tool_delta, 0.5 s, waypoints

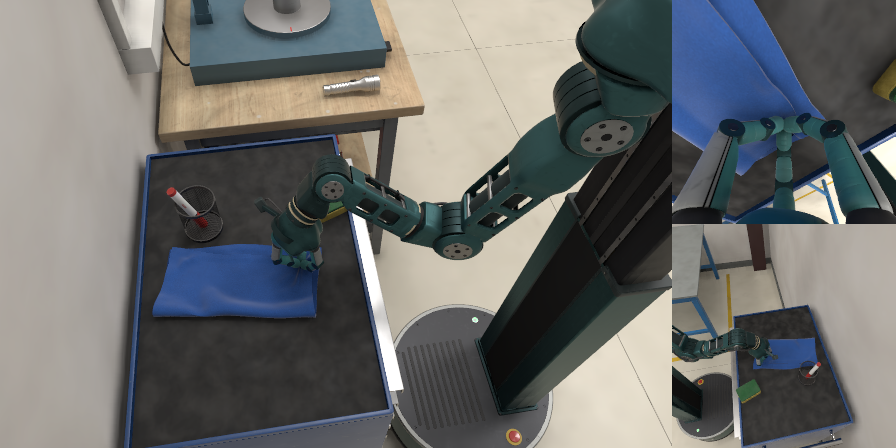R -71 905 534, 0 100 0, 93 0 38, 1, tips 0 -9 148, 6 4 148, -9 5 148. Camera 927, 0 82 57, 100 0 0

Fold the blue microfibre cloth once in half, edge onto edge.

R500500475500500500517t500519487i475486479m527485479
